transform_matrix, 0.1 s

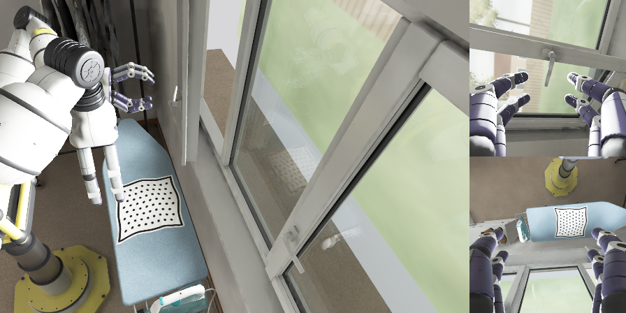R 516 -244 1537, 0 0 -100, 0 100 0, 202, tips 29 -117 235, 29 116 235, -29 116 235, -29 -116 235. L 688 248 1409, 98 -10 -15, -16 -15 -98, 90, tips 29 58 234, 29 -57 234, -29 -57 234, -29 57 234. Camera 617 -853 2259, 30 59 -75, 94 -30 14
right matrix: -1.000 0.000 0.001 0.516 0.000 1.000 0.001 -0.244 -0.001 0.001 -1.000 1.537; gripper: 0.202; thumb: 0.029 -0.117 0.235; index: 0.029 0.116 0.235; middle: -0.029 0.116 0.235; ring: -0.029 -0.116 0.235
left matrix: -0.072 -0.163 0.984 0.688 -0.985 -0.147 -0.096 0.248 0.160 -0.976 -0.150 1.409; gripper: 0.090; thumb: 0.029 0.058 0.234; index: 0.029 -0.057 0.234; middle: -0.029 -0.057 0.234; ring: -0.029 0.057 0.234

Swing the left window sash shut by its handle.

right matrix: -1.000 0.000 0.000 0.516 0.000 1.000 0.000 -0.244 0.000 0.000 -1.000 1.537
left matrix: -0.158 -0.105 0.982 0.703 -0.982 -0.083 -0.167 0.252 0.099 -0.991 -0.090 1.400; gripper: 0.081; thumb: 0.029 0.054 0.235; index: 0.029 -0.053 0.235; middle: -0.029 -0.053 0.235; ring: -0.029 0.052 0.235
